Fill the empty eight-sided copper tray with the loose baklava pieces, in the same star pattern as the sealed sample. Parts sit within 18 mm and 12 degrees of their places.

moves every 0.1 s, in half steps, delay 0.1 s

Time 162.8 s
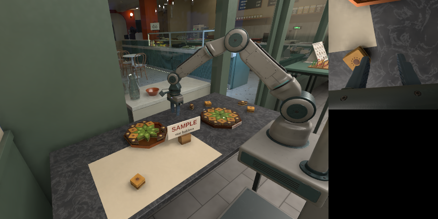C526 R513621475499600500447499585044e580516445

R600496546500504500500
R600496546500504500500
R602498547
R602500547501502498500
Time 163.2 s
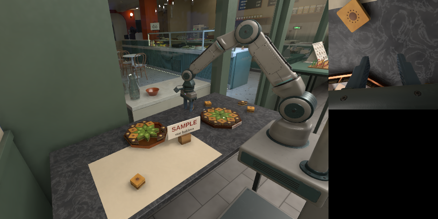C526 R535620485499600500450499586044e593509448

R600498546501504498500e547478505
R600498546e546482504
R599500548500504500500
R602502547
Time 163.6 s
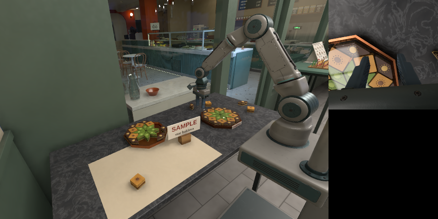C526 R556620495500600500451499587044e604504449

R602502547500504500500
R600502546
R600504546498504499500
R600504546
